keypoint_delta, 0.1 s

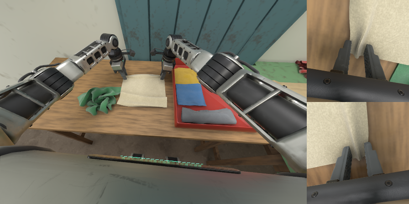R 55 453 477, -19 98 1, 1 -1 100, 23. L -177 454 478, 10 99 0, 0 0 -100, 23. Base. Head 5 58. Camera 1270, 0 85 53, 100 0 0

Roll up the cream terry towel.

R501504501500500505500500496 L499505501500500502500500493 B500500500
